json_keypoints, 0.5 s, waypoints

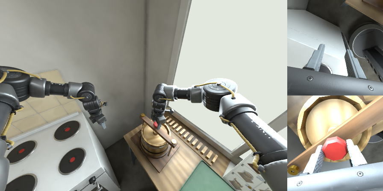R 551 -48 277, 0 0 -100, -91 -41 0, 49. L 500 331 293, 0 0 -100, -56 -83 0, 44. Base. Camera 137 8 863, 78 7 -62, 9 -100 0
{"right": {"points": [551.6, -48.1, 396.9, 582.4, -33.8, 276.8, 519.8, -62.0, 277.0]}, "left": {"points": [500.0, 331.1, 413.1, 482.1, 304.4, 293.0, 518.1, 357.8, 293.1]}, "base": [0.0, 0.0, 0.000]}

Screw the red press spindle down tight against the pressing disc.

{"right": {"points": [551.3, -48.4, 396.2, 572.2, -68.4, 276.1, 530.3, -27.2, 276.3]}, "left": {"points": [498.5, 332.0, 412.8, 480.7, 305.2, 292.8, 516.7, 358.7, 292.8]}}
